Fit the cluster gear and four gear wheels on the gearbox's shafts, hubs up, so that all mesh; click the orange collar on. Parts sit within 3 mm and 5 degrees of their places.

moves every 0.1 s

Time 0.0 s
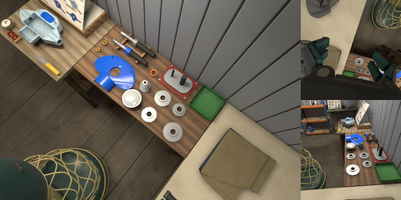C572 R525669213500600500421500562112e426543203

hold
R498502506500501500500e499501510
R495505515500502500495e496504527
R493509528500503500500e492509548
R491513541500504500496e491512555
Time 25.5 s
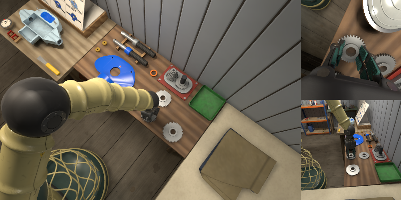C572 R498749311500600500540500592043e445590275

R500500500500500500490
R500500500500500500490
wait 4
R500491500
R500480501
R500465501
R500453501
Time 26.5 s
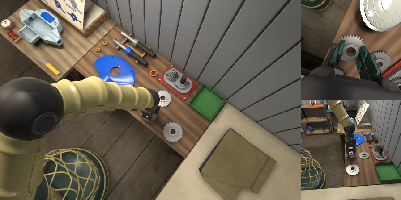C572 R499742311500600500540500592043e441585273

R503448503
R509449506
R517457514500499500500
R524467523
R531480531
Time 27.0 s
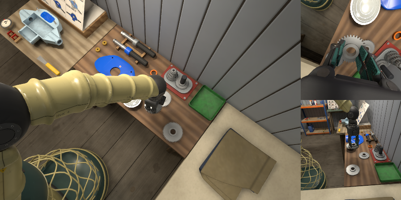C572 R505718317500600500539500592043e435576267

R536490535
R537497536
R537499536501499499500
R537499536
R537499538
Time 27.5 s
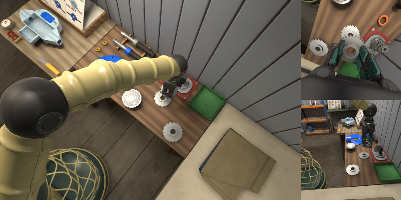C572 R525716337500600500538500592043e446591275

R537499538500499500500
R537499536
R532500530
R525503524
R515507515
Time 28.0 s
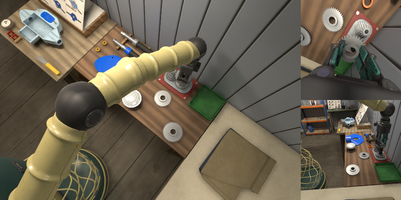C572 R542717354499600499537501593043e459611282

R507512508
R501511502
R499508500
R499505499
R499505499
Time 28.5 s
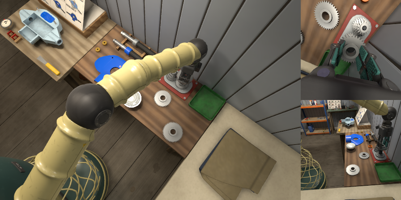C572 R544723356500600500537500593043e462616283

R499503499
hold
hold
hold
hold
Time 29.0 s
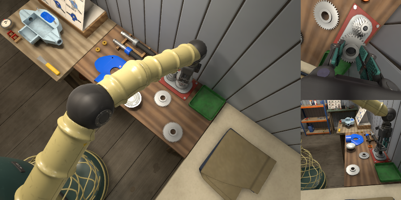C572 R544724356500600500537500593043e462617283

R500498500
R500503500
R499512500
R499521500
R499526500
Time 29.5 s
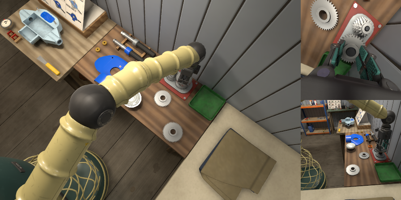C572 R544729356500600500537500593043e463620284

R499522500
R498515499
R499509499
R499507499
R499506500
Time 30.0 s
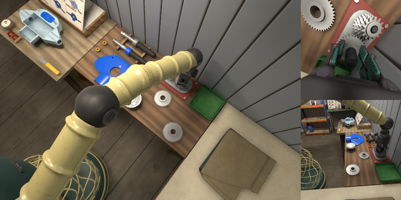C572 R544738356500600500537500593043e464624285

R499502500500500500500
hold
hold
R500498500
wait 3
R499500500500500500514
hold
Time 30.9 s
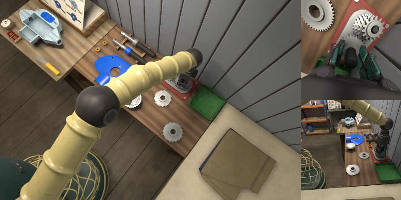C572 R544739356500600500537500593043e464625285

hold
R500500500
R500496500
R500486499
R499474499
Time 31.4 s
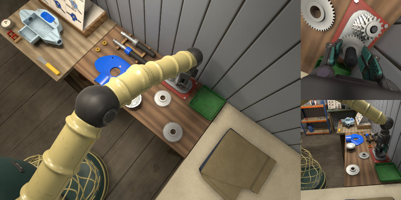C572 R544737356500600500537500593057e464623285

R499462500
R497458499
R492466494
R483479487500500500505
R471490478500501500500
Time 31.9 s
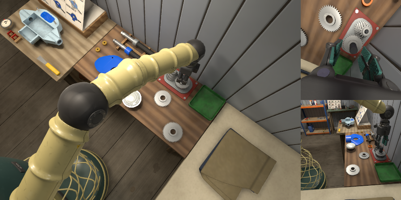C572 R540719353500600500537500593060e458609281

R463498471
R458504467
R459512469499501500500
R467525475
R477537483499501501500
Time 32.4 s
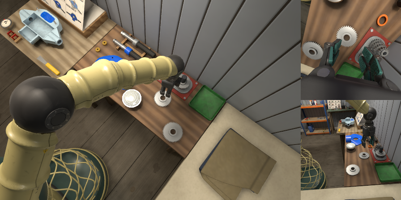C572 R520724337501600500539499592062e445593278

R488545490500500501503
R495544496500500501500
R499534499500500500496
R500520501500500500500
R499508500
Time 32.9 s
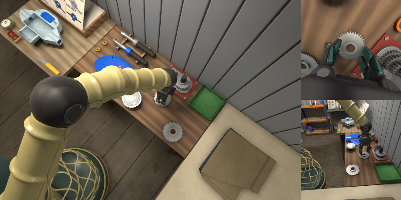C572 R517744335500600500539500592061e450602281

hold
hold
R500500500
hold
hold
